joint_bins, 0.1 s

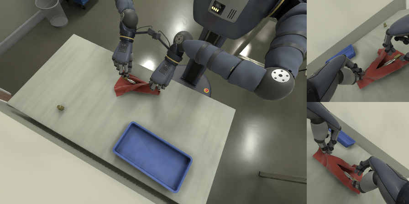R joints 25 71 -41 129 34 -46 51, 485 -237 933, 22 17 -96, 94 23 25, 20, tips 15 29 124, 23 65 125, 6 65 125, -10 40 66, -21 39 60. L joints 86 5 -103 108 -144 88 -68, 481 -96 943, 17 -10 -98, -99 -2 -16, 0, tips 16 -40 126, 27 -50 126, 7 -51 125, -10 -43 56, -22 -42 51. Torso joints 707. Camera 756 48 1536, -33 -16 -93, -54 84 5

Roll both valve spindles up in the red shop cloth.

119 130 130 131 114 131 136 54 128 128 128 128 128 128 128 128 128 128 128 128 128 128 128 128 128 128 128 128 128 128 0 128 128 128 128 128 128 128 128 128 128 128 128 128 128 128 128
